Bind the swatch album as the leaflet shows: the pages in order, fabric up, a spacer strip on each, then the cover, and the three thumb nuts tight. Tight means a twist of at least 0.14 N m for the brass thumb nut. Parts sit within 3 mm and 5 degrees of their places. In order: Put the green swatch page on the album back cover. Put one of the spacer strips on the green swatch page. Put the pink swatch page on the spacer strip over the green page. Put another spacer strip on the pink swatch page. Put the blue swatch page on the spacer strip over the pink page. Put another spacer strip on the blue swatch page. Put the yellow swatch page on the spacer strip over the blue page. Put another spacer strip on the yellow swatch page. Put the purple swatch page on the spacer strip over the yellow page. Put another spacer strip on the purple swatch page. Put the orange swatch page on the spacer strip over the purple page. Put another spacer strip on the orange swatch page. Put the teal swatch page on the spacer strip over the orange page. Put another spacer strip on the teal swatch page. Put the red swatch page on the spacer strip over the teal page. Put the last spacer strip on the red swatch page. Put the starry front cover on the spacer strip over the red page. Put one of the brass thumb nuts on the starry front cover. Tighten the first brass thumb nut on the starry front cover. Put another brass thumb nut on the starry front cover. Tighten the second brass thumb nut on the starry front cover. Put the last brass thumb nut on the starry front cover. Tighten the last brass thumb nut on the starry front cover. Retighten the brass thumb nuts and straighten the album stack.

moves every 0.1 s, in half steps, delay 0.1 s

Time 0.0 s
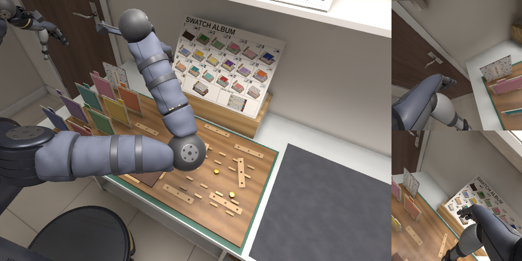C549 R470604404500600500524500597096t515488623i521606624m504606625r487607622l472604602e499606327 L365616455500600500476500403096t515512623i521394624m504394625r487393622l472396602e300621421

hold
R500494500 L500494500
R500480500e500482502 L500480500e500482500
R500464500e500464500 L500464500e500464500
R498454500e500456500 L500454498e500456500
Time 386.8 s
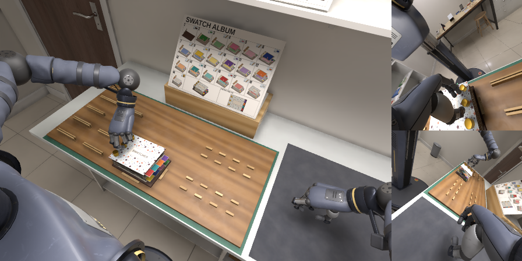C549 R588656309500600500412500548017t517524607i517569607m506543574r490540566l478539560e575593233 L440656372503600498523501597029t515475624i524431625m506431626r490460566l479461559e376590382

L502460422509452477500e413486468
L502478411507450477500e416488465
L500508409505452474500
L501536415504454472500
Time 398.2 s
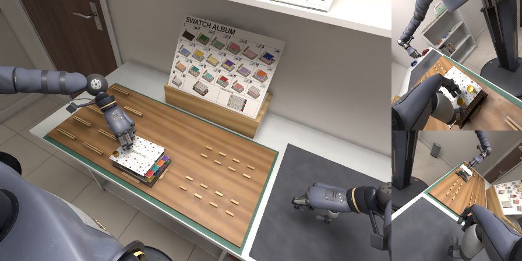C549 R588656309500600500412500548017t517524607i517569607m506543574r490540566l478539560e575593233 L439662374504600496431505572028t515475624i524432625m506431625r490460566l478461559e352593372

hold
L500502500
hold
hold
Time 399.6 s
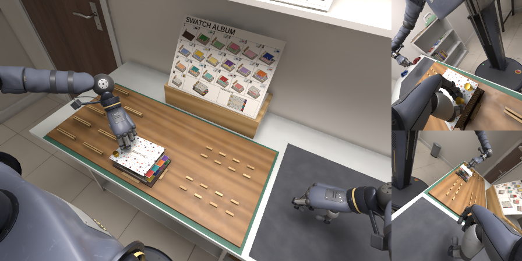C549 R588656309500600500412500548017t517524607i517569607m506543574r490540566l478539560e575593233 L439663374502600496448505585015t516470624i524441626m506440625r490460566l478461559e356594374

L502500502500538500500
L502500500500524500500t501479492i497512496r500500497l501500497
Lt501477491i497514495m500510496r500500497l501500498
Lt502474489i497516494m500511495l500500498
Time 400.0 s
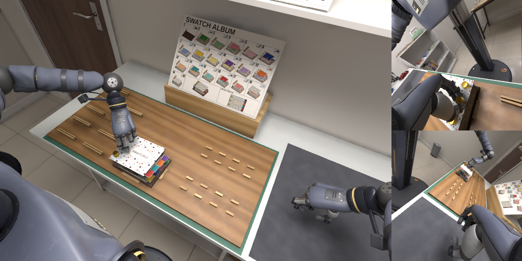C549 R588656309500600500412500548017t517524607i517569607m506543574r490540566l478539560e575593233 L439663374502600495467505594011t516467624i524441626m506442624r490460562l479461556e363595377

Lt502473488r500500497l500500498
L500498500500502500500t502476490i496514494m500509495l500500498
L500498500500516500500t501482493i496512495m500507497r500499497l500499498e517492508
L500498498500530500500r500499497l500499498
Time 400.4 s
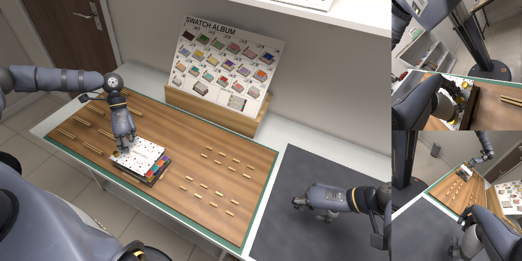C549 R588656309500600500412500548017t517524607i517569607m506543574r490540566l478539560e575593233 L439663374501600495472505596011t516467624i524441625m507442624r490460559l479460553e364595378

L500498498500536500500m499507497
L500498500500534500500i498512496r500499498l500499499
L500498500500522500500t501479493
Lt501477491i497514495m500509496r499499499l500499499
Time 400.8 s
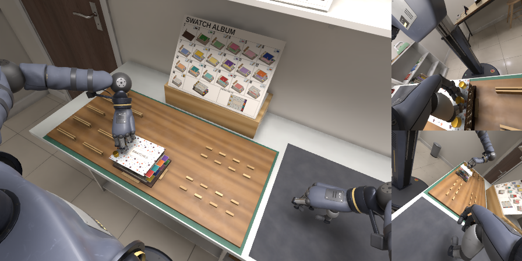C549 R588656309500600500412500548017t517524607i517569607m506543574r490540566l478539560e575594233 L439663374500600495494505600011t516467623i524440626m506442624r490458556l478459551e370595380

Li497515494r499498499
hold
L500498500500502500500t501481493i498513495m499507497
L500498498500516500500
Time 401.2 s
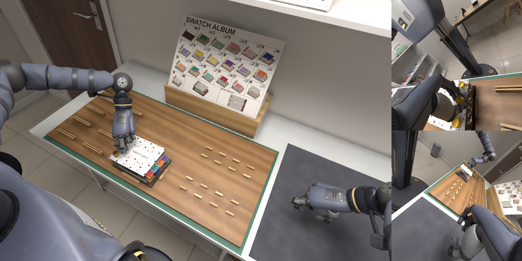C549 R588656309500600500412500548017t517524607i517569607m506543574r490540566l478539560e575594233 L439663374500600495494505600011t515467623i524441625m507442624r490457556l478458551e370595380

L500498498500530500500
L500498498500536500500
L500500498502534500500t501478492i497514495m500508497
L500498498502522502500t502475490i497515494m500509496
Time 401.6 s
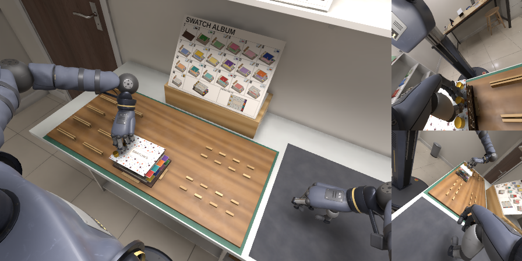C549 R588656309500600500412500548017t517524607i517569607m506543574r490540566l478539560e575594233 L439663374499600495516505599011t515467624i524441625m505442624r490457556l478458551e374596381

hold
Lt502473488i497516493m500510495
Li496516493
hold
hold
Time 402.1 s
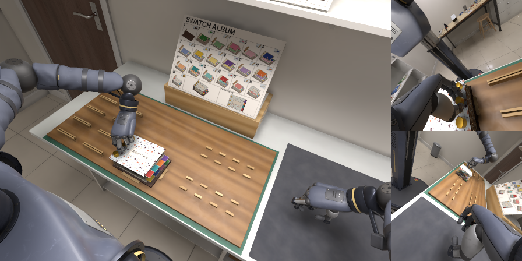C549 R588656309500600500412500548017t517524607i517569607m506543574r490540566l478539560e575594233 L439663374498600495522505597010t515467623i524441625m506442625r490457556l478458551e377596382

hold
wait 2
L500498498500516498500e512492504
L500498498500530500500
L500498498500536500500
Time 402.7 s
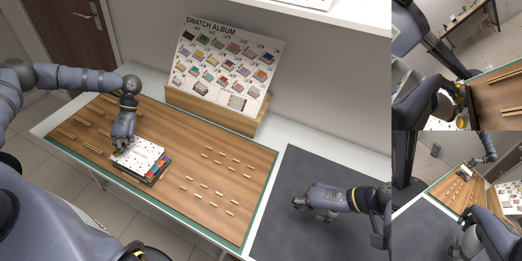C549 R588656309500600500412500548017t517524607i517569607m506543574r490540566l478539560e575594233 L439663374499600495526505596010t515467623i523441625m506442625r490457556l478458551e378595382

L500498498500534500500
L500498498500522500500
hold
L500498498500502500500
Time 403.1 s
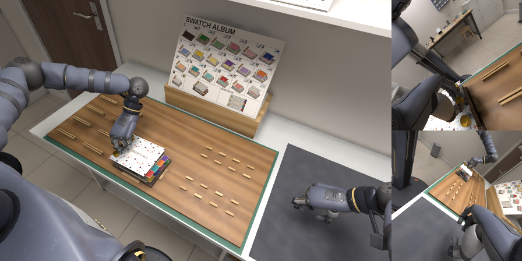C549 R588656309500600500412500548017t517524607i517569607m506543574r490540566l478539560e575594233 L439663374497600496547505588010t516467623i524441625m506442624r490457556l478458551e383595383

hold
L498498498500504500500
L498498498500516500500
L499498496500530500500
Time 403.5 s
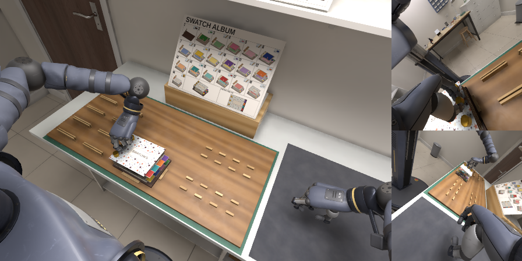C549 R588656309500600500412500548017t517524607i517569607m506543574r490540566l478539560e575594233 L439663374497600496550505586010t516467623i523441625m506442624r490457556l478458551e383595383

L499498496500536500500
L498498498500534500500t499473488i497517493m500508496e522492503
L498498498500522502500
hold
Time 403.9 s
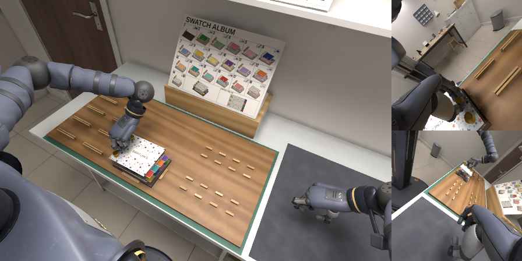C549 R588656309500600500412500548017t517524607i517569607m506543574r490540566l478539560e575593233 L439663374497600497569505572010t518467623i524441625m506443624r490457556l478458551e387594384

L498498498500502500500
Lt496473488
L498498498500502500500
L498496498500516500500
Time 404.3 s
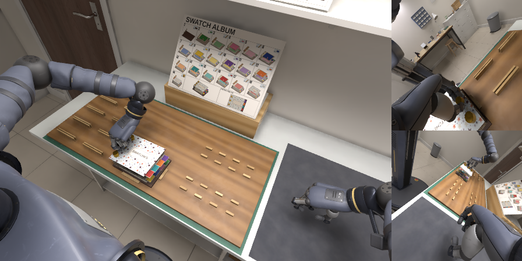C549 R588656309500600500412500548017t517524607i517569607m506543574r490540566l478539560e575593233 L439663374496600497570505571010t518467623i524441625m506443624r490457556l478458551e388594384

L498496498500530500500e520486503
L499498496500536500500e522470505
L496498497500536500500
L496496497500522500500
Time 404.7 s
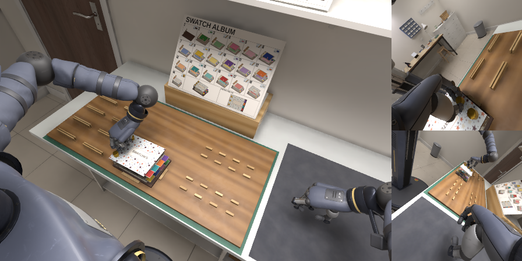C549 R588657309500600500412500548017t517524607i517569607m506543574r490540566l478539560e575594233 L439663374496600497584505555010t515467623i524440625m506444624r490457556l478458551e391591384

L496496497500508502500
hold
hold
L496498499500516500500e508482501
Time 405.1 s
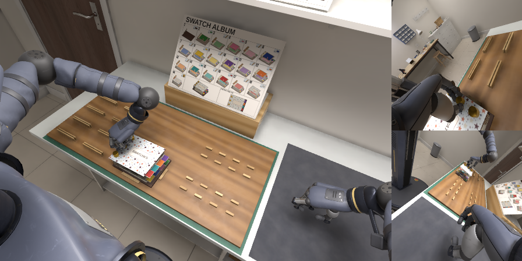C549 R588656309500600500412500548017t517524607i517569607m506543574r490540566l478539560e575594233 L439663374495600498587505549010t515467623i524440626m506444624r490457556l478458551e393590385

L496498499500532500500i497518492m500506497e518470502
L496498497500538500500
L496498497500536500500
L496498497500522500500
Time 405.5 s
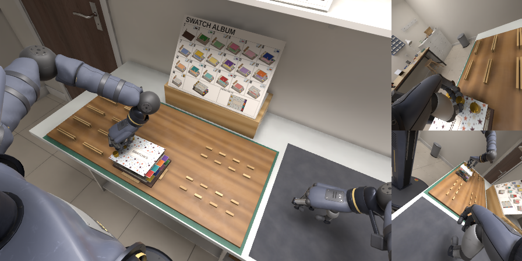C549 R588656309500600500412500548017t517524607i517569607m506543574r490540566l478539560e575595233 L439663373495600498595505530009t515467623i524441625m506444624r490457556l478458551e395587385

hold
hold
L498500500500500500500
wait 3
L498498500500486500500t499484494i497512496m500503499
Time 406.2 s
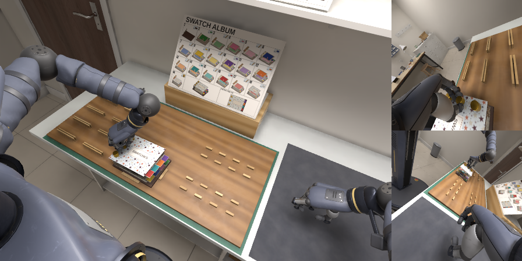C549 R588656309500600500412500548017t517524607i517569607m506543574r490540566l478539560e575595233 L439663373495600499597505524009t515467623i524440625m506444624r490457556l478458551e396586385

L496498499502474500500t500497500i500502500m500501500
L496498499500480500500t500501500i500499500m500499500
Lt500502500i500497500m500497500
L498496500t500502499i500496499m500496499
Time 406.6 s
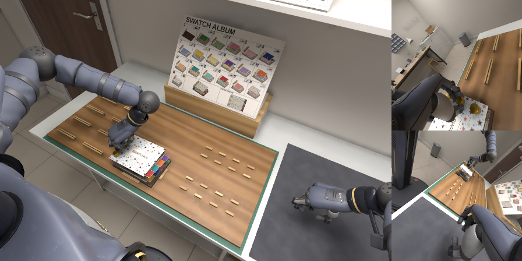C549 R588656309500600500412500548017t517524607i517569607m506543574r490540566l478539560e575595233 L439663373496600498593505536013t515470624i525439626m506443624r490457556l478458551e395587385

L498492500t500505500i500493500m500492500r500501501l500501501
L498486500t500505500m500492501r500501502
L498480500i499496500m500493501r500502506l500501504
L500480500t500501501r500501504
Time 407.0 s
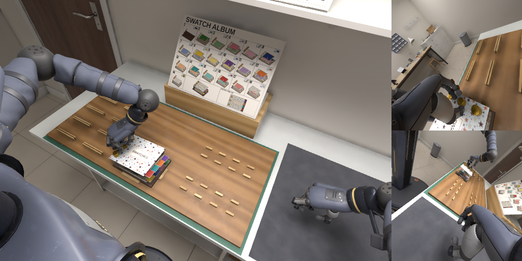C549 R588656309500600500412500548017t517524607i517569607m506543574r490540566l478539560e575595233 L439661373495600498593505536024t515474624i525433625m506436624r490458557l478459551e394586385

L500482500m501498501r500501506l501501506
L500490500r500501505
L500496500l501501504
hold
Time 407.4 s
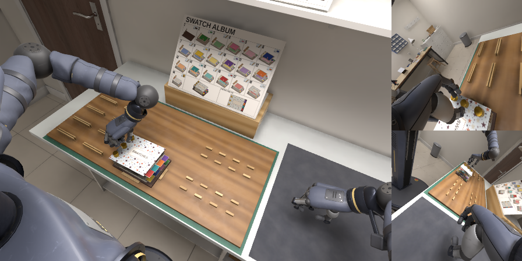C549 R588656309500600500412500548017t517524607i517569607m506543574r490540566l478539560e575595233 L439657373496600498593505536028t515475625i524432625m506432625r490459564l478461557e393585385

Lr500500501
hold
hold
hold
L500502502
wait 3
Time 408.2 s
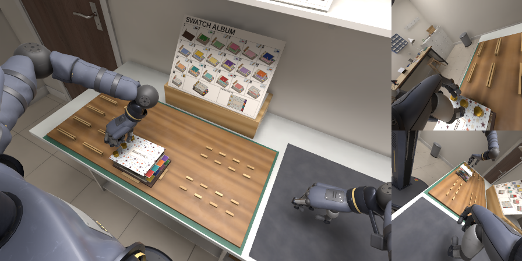C549 R588656309500600500412500548017t517524607i517569607m506543574r490540566l478539560e575595233 L439658374496600498593505536028t515475625i524432625m507432626r490460566l479461559e393585385

L502498502500480500500
L501498504500458500500e486502500
L501500504500432500500
L500502502500410500500e456508498
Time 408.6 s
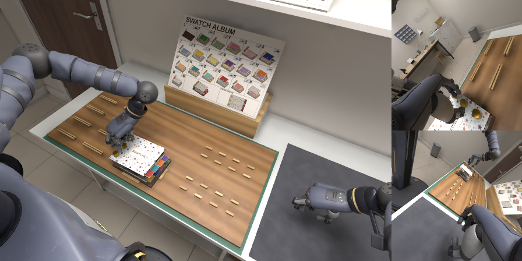C549 R588656309500600500412500548017t517524607i517569607m506543574r490540566l478539560e575594233 L439657374496600497583505555028t515475625i524432625m507432626r490460566l479461559e392585385

L498500502500400500500
L498498502500400500500e429506490
L498498502498400500500
L498500500500400498500e412502478
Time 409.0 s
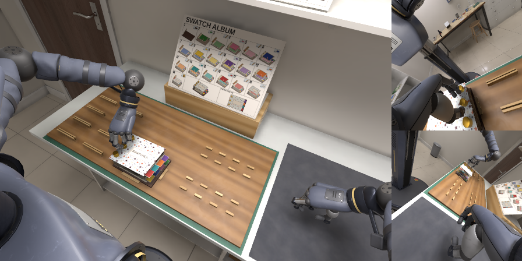C549 R588656309500600500412500548017t517524607i517569607m506543574r490540566l478539560e575595233 L439658374498600495524505597028t515475625i524432625m507432626r490460566l479461559e380587383

L500500500500400498500
L498498500500400498500
L498500500500400498500e409496460
L498504498500400498500
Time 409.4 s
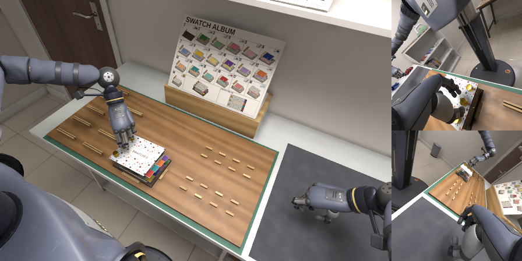C549 R588656309500600500412500548017t517524607i517569607m506543574r490540566l478539560e575595233 L439658375502600496451505587028t515475625i524432625m507432626r490460566l479461559e362588377

L498510498500400498500
L500514498500406498500
L500518498500440498500
L501518496e491496495
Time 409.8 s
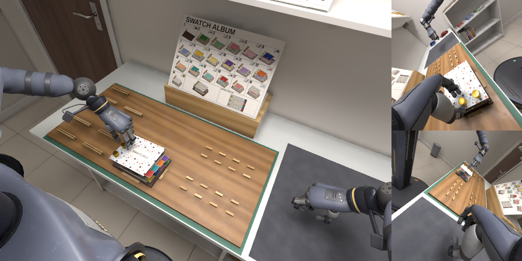C549 R588656309500600500412500548017t517524607i517569607m506543574r490540566l478539560e575595233 L439660375504600498407505535028t515475625i524432625m507432626r490460566l479461559e345587367

L502516498
L502508500
L498504498500500500500
hold
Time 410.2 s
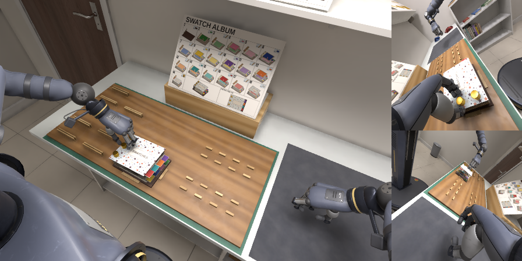C549 R588656309500600500412500548017t517524607i517569607m506543574r490540566l478539560e575595233 L440663375505600498405505532028t515475625i524432625m507432626r490460566l479461559e344587367

hold
hold
L500502500t500495500i500503500m500504500
L498502498502500500500t500494500i500504500m500506500
